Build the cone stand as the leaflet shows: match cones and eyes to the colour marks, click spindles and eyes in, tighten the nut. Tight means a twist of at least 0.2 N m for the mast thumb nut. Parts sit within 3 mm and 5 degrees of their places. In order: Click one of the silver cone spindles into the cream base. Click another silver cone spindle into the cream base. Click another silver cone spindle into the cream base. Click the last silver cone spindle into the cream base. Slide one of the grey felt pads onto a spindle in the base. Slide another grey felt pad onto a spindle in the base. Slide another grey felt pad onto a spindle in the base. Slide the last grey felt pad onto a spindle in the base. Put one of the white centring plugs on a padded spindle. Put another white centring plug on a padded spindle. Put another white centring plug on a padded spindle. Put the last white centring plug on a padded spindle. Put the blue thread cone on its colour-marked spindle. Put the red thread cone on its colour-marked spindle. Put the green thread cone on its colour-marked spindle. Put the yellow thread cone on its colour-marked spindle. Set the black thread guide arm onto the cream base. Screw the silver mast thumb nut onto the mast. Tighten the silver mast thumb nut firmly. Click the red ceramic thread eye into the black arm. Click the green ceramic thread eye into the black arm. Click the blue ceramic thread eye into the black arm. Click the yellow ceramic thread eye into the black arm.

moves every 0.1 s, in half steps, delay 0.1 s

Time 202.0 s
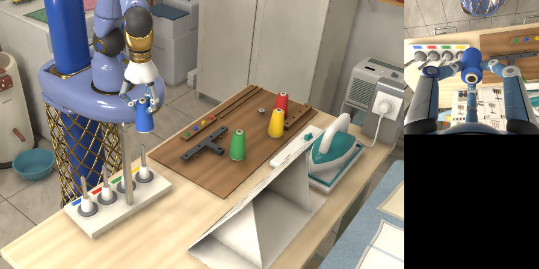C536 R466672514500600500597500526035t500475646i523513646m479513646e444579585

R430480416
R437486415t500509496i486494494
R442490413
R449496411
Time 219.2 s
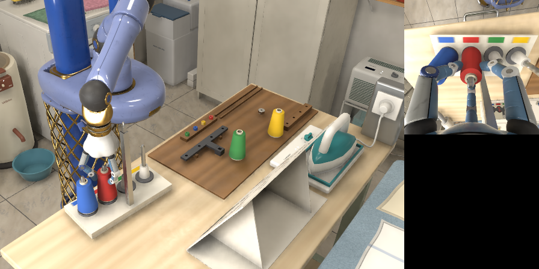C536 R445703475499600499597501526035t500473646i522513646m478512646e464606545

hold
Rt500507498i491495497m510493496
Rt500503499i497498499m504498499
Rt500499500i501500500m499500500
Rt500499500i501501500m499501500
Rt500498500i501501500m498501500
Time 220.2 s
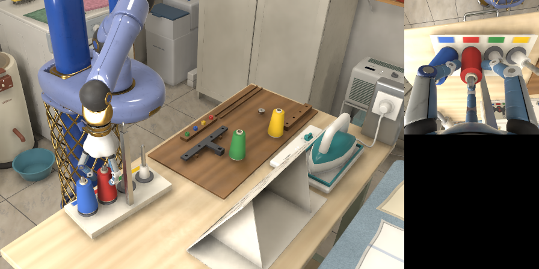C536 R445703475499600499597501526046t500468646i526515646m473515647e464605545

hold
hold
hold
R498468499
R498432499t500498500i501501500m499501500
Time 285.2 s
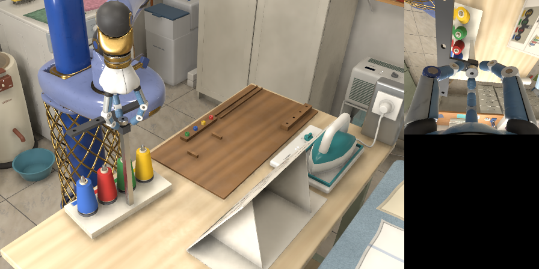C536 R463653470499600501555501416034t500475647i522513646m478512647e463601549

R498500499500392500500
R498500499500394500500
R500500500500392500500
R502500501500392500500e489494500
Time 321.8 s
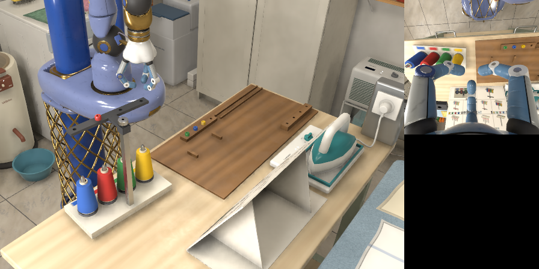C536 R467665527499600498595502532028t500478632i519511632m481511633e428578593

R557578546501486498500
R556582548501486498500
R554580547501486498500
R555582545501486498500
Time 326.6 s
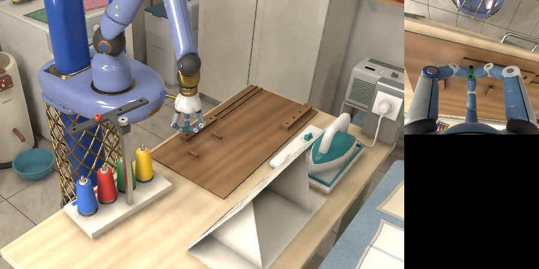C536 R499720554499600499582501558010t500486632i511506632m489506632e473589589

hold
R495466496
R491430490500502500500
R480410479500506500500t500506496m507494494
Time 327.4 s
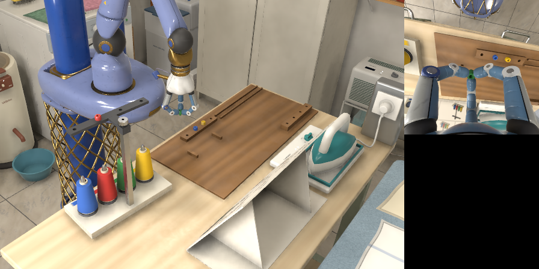C536 R492697546500600499586500551010t500486632i511506632m489506632e454581592

R456416444501514503500
R457418444499514502500
R457416444499514502500
R457414446499514502500
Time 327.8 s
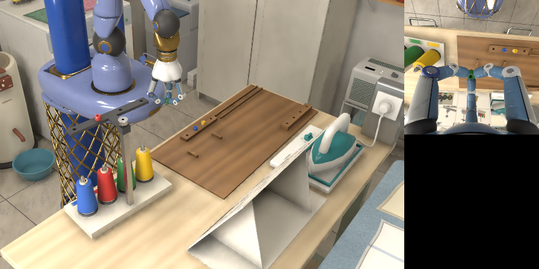C536 R483679535500600499591501542010t500486632i511506632m489506632e442578591

R456414448499514502500
R454416447499514502500
R453418440501514503500
R454424432502514501500
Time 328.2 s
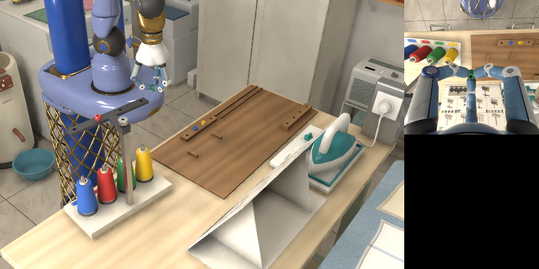C536 R474664525499600499594501534010t500486632i511506632m489506632e436578591

R457434425500512500500e551506479
R457446414499508502500
R461462407
R463482397
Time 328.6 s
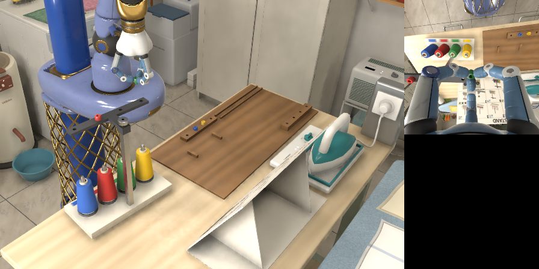C536 R464648508499600500597501526010t500486632i511506632m489506632e445579587

R466500396
R472522414
R482538441498500499500
R492534471
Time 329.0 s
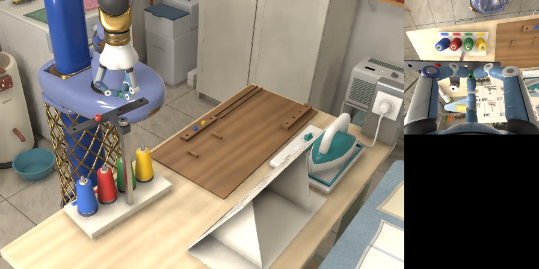C536 R458650489498600500597502526010t500486632i511506632m489506632e458587570

R497520490
R500508500
R500502500
hold
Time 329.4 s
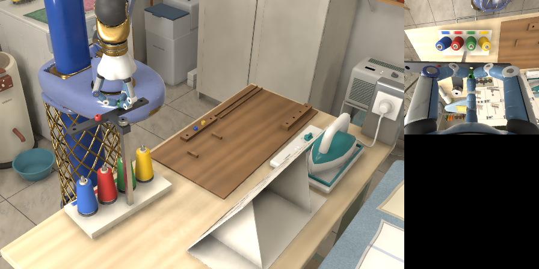C536 R457654487499600499597501526010t500486632i511506632m489506632e459589566

hold
R502502501
R501504503
R501506503
hold
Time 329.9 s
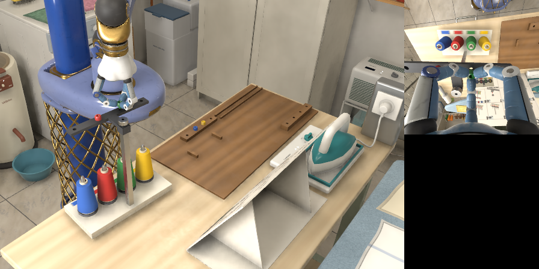C536 R457654487499600499597501526010t500486632i511506632m489506632e459589567

R499504502
R500506500
R500506500
R500504500
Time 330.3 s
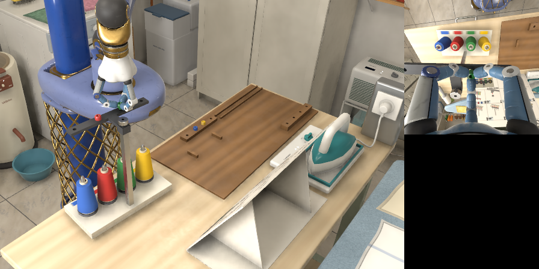C536 R457655487499600499597501526010t500486632i511506632m489506632e459589567

hold
hold
R500506500i493495496m508493494
R500510500
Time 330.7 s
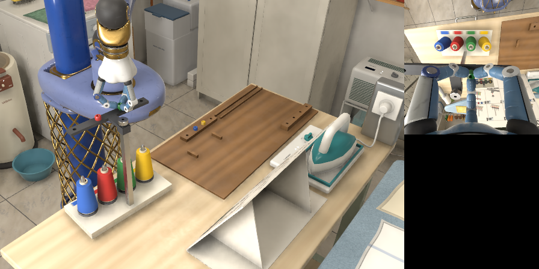C536 R457656487499600499597501526010t500486632i511506631m488506632e459589567

R500512500
R499508502
R499506502
R499504502
R499498502e506504500
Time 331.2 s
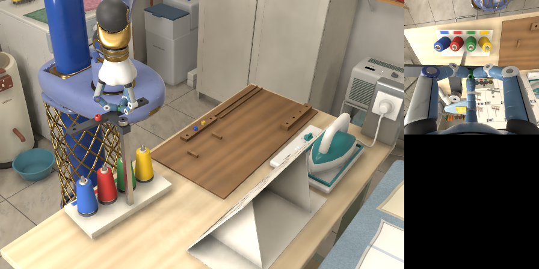C536 R457657487499600499597501526010t500486632i510506632m488505632e459589567

R499494502
hold
R499494502
hold
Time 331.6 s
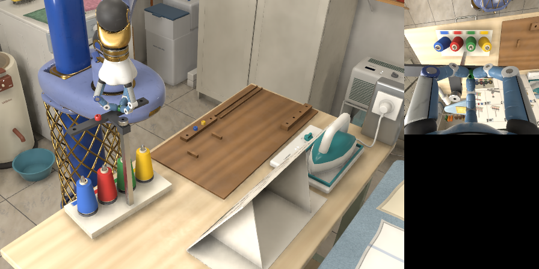C536 R457657487499600499597501526010t500486632i510506632m488505632e460589567

R499496502
Rt500505496i496496496m507496495
Rt500502499i498499499m502498499
Rt500499500i501500500m499500500
Rt500499500i501501500m499501500
Rt500498499i502501499m499501499
Rt500498499i502501499m498501499
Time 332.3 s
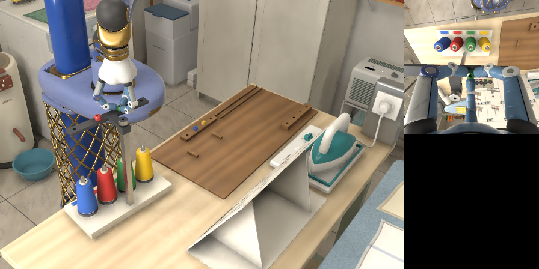C536 R457657487499600499597501526014t500484633i512507632m486506633e460589567

Rt500494500i506503500m495503499
Ri507504500m494504499
Ri506503501m496504500
Rt500499500
hold
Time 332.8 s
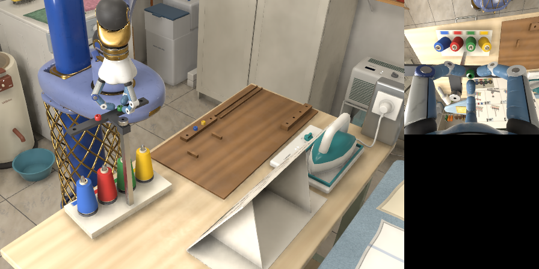C536 R457656487499600499597501526027t500478633i518510632m481510632e460589567

hold
hold
R511480522
R523464546
R538470573
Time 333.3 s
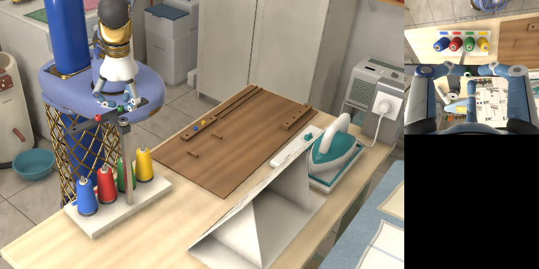C536 R459654490499600499597501526028t500478632i519511633m481511632e460588568

R547490587
R552500596
R553504600
R553512600
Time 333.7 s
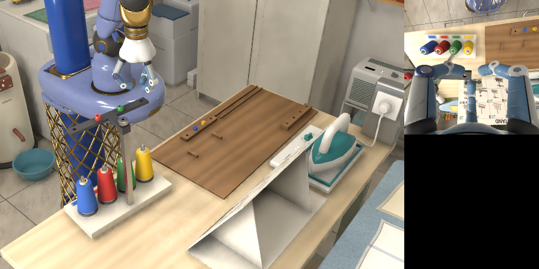C536 R469652508499600498597501526028t500478632i519511633m481511632e451581584

R555524595
R555542589502494501500
R553556583503488499500
R552568576503484499500
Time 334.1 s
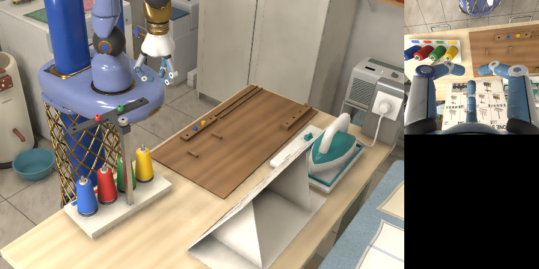C536 R480659527498600498596502529028t500478632i519511633m481511632e437578591

R548576569503484499500
R546582563500484500500
R543584560500484500500
R543586560501484498500
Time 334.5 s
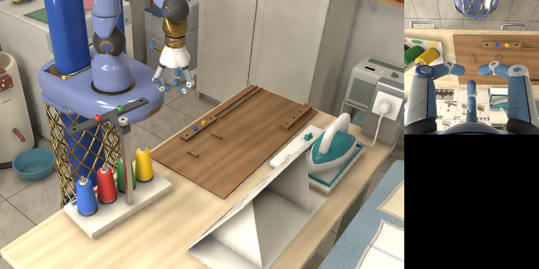C536 R490675542498600498592502540028t500478632i519511633m481511632e438578593

R544590558501484498500
R544590558501484498500e571512515
R543590560501484498500e578518520
R538590556501484498500
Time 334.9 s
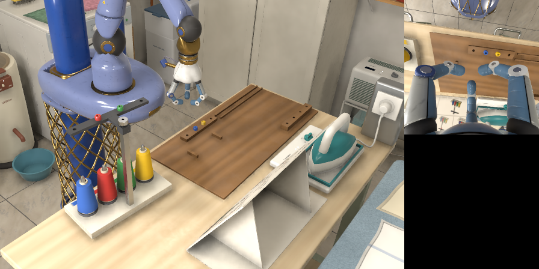C536 R499694554498600499587502550028t500478632i519511633m481511632e451580595

R533592547501484498500
R522590530
R511578515
R502548505
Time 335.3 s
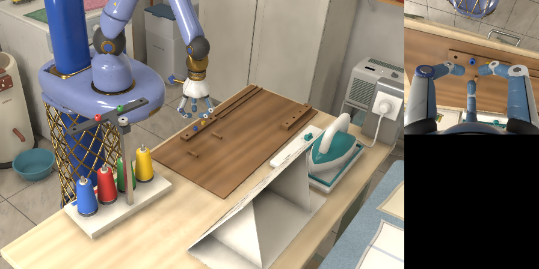C536 R505713563498600499582502557028t500478632i519511633m481511632e468586597

hold
hold
hold
R503512497
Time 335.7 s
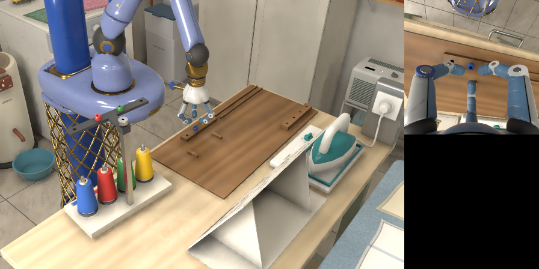C536 R505717563499600499582501557028t500478632i519511633m481511632e472588596

R504524495
R504530495
R503532497
R501526498
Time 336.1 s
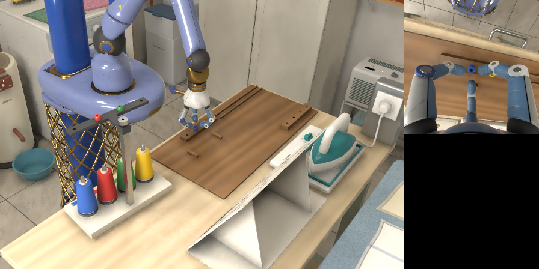C536 R505722562499600499582502557028t500478632i519511633m481511632e476590594

R500518500
R500510500
hold
hold
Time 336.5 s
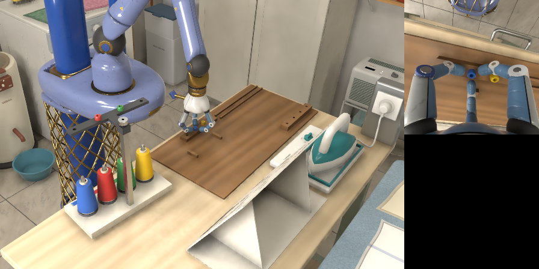C536 R506726562499600499582501557028t500478632i519511633m481511632e479592592

Rt500504500i497499500m502499500
Rt500506500i495498500m504498500
hold
Rt500504500i495497500m504498500
Rt500503500i496497500m504498500
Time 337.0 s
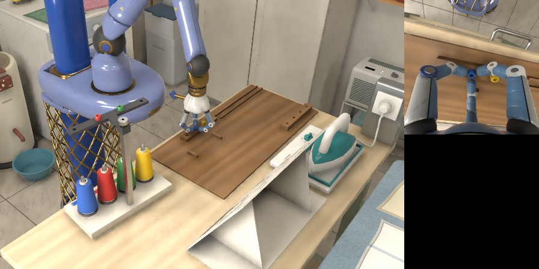C536 R506726562499600499582501557020t500483632i515509633m483510633e479592592

Rt500503500i496497500m504498500
Rt500504500i498499500m504498500
Rt500499500i500500499m504497500
R500498500t500500499i499499499m500499500
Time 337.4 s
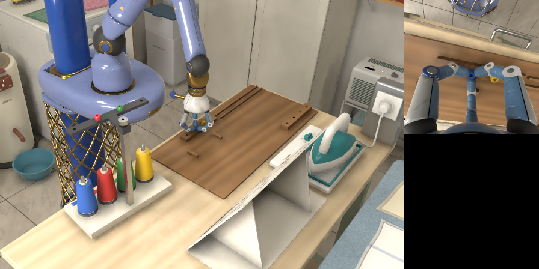C536 R506726562499600499582501557013t500485633i512507633m487508633e479592592

R500496500t500503497i494496496m503498497
R500494500t500506496i491495495m506497495
R501490498
R501484498i493496496
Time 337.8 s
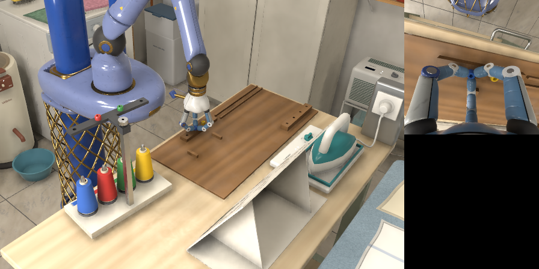C536 R506725562499600499582501557011t500486632i511507632m488507632e478592592

R501478498
R500476500i494495496
R500484500
R500494500
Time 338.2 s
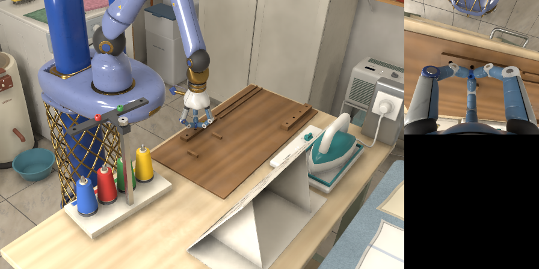C536 R506721562499600499582501557011t500486632i511507633m489507632e475590594

hold
hold
R490470492e477486510
R478438480500502500500e450472512
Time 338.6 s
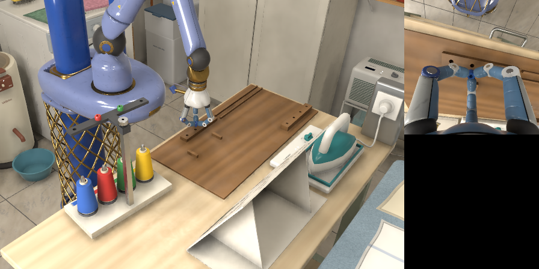C536 R506720562499600499582501557011t500486632i511506633m489507632e475590594

R460424465500506500500i494495495m506496495
R446428453500510500500t500506497i493494494m507495495
R438428445500512500500t500507496i492494493m508494494
R436426445499512502500i491494493
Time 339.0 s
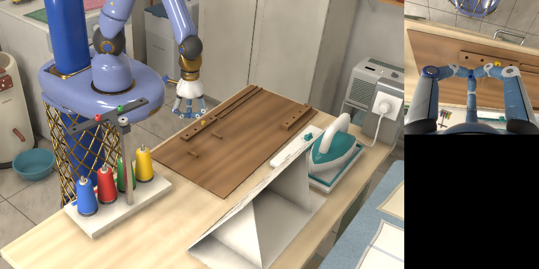C536 R498706555500600499584501554010t500486632i511506632m489507632e462583595

R435424442499512502500
R436426440501510503500i491494494
R437426441501510503500
R437426443499512502500
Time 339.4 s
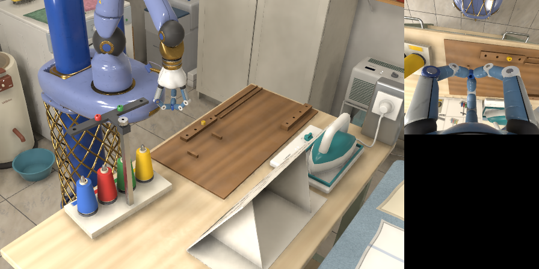C536 R487693545500600499588500548010t500486632i511506632m489506632e444579592

R437428443499512502500
R437430443499510502500
R439430442499510502500
R441430442499510502500
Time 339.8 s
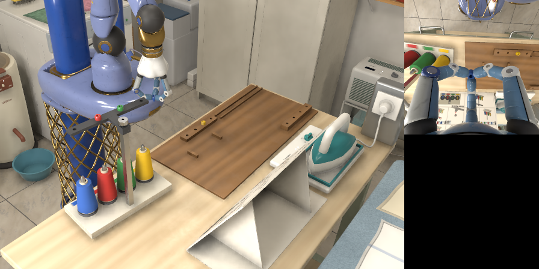C536 R472676532500600499592500540010t500486632i511506632m489506632e432578592

R439430442501512503500
R436430438501512503500
R437432436499512502500
R439436431499512502500
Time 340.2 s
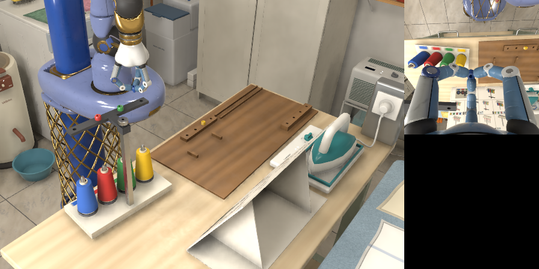C536 R461663522500600500594500533010t500486632i511506632m489506632e431578591

R443446421499510502500e592512463
R447456410
R455470402
R457482397
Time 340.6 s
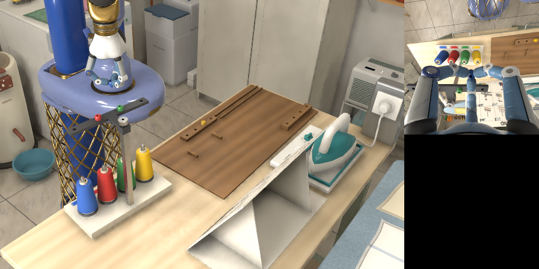C536 R448649504500600500597501526010t500486632i511506632m489506632e447580584

R464494395
R467498394
R465500394
R461506397
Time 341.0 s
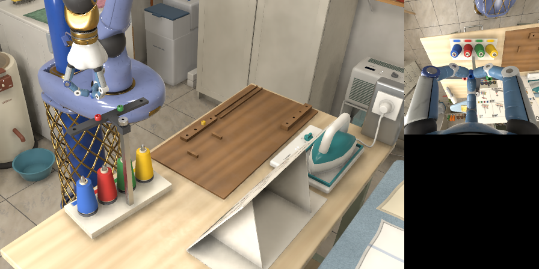C536 R440646483499600500597501526010t500486632i511506632m489506632e456591561

R469522415
R480536443i492493494m508494494
R491534468e498526471
R497524486e506512490
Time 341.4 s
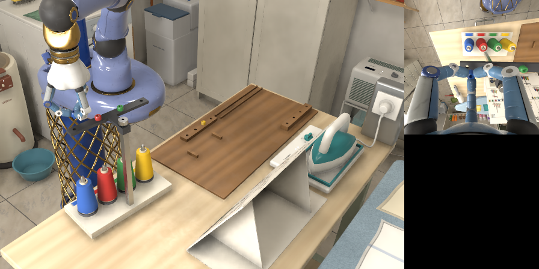C536 R433650466499600500597501526010t500486632i511506632m489506632e451602542

Rt500506496i494494495m506494495
Rt500505497i495495496m505495496
hold
R500500500
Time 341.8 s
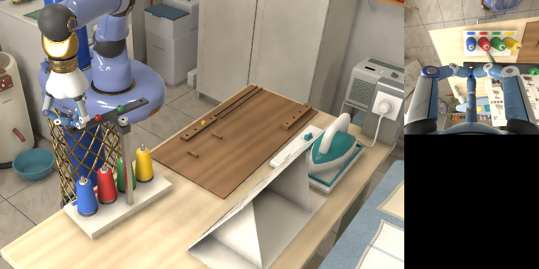C536 R433653464499600499597501526010t500486632i511506632m489506632e451604541

Rt500506497
R500502500
R500506500
R500508500
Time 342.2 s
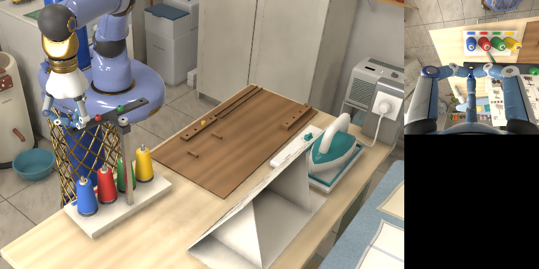C536 R433653464499600499597501526010t500486632i511506632m488506632e452604541

R500508500
R500506500
R500506500
R502506501
